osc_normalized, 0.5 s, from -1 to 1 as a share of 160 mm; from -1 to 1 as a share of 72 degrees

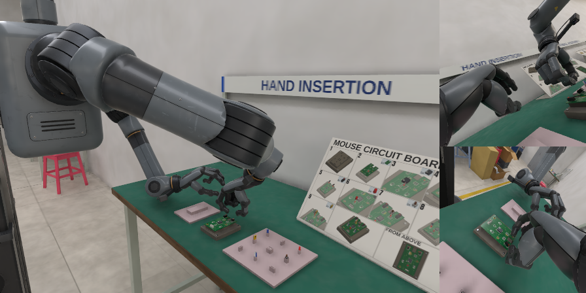R 486 -120 50, -1 -2 -100, -25 97 -1, 11, tips 17 28 107, 26 65 109, 6 44 75, -13 40 67. L 520 14 86, 70 -54 -47, -45 17 -88, 26, tips 17 -26 124, 25 -68 125, 6 -68 124, -13 -41 66. Base. Camera -1 -754 460, 55 80 -24, 82 -57 0

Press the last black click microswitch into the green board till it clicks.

[0.011, -0.025, -0.002, 0.000, -0.020, -0.538, 0.78, 0.000, 0.000, 0.000, 0.000, 0.000, 0.000, 0.000, 0.000, 0.000, 0.000, 0.000, 0.000, 0.000, 0.000, 0.000, 0.000, 0.000, 0.000, 0.47, 0.000, 0.000, 0.000, 0.000, 0.000, 0.000, 0.000, 0.000, 0.000, 0.000, 0.000, 0.000, 0.000, 0.000, 0.000]
